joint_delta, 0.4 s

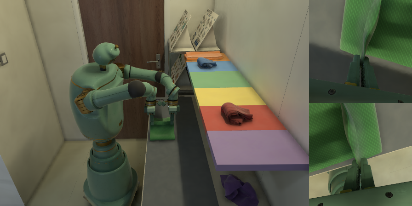R joints 121 6 -117 111 126 -85 110, 388 -32 942, 7 -19 -98, 20 -96 21, 5. L joints 89 15 -81 85 115 -101 -68, 512 -5 943, 1 -21 -98, -21 96 -20, 5. Torso joints 297. Base. Camera 701 -1210 1767, -21 85 -49, 97 22 -3

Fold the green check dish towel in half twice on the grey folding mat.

R500503499501499500499499 L500497500496500500500499 B484575500
